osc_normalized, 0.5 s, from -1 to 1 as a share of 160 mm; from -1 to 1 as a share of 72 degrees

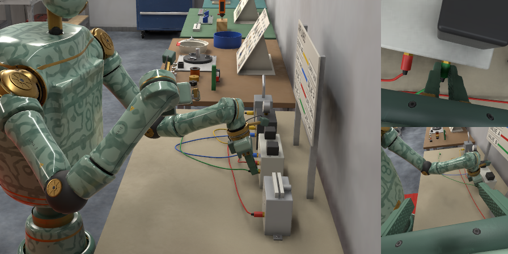R 429 -128 390, -14 90 -40, 97 21 13, 110. L 583 231 52, 37 8 -93, 20 -98 0, 14. Base. Camera 819 -1399 851, -24 90 -37, 97 26 0

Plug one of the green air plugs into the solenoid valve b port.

[0.000, 0.000, 0.000, 0.000, 0.000, 0.000, -1.00, 0.004, -0.001, 0.008, -0.001, 0.002, -0.002, 0.46, -0.004, -0.001, 0.000]
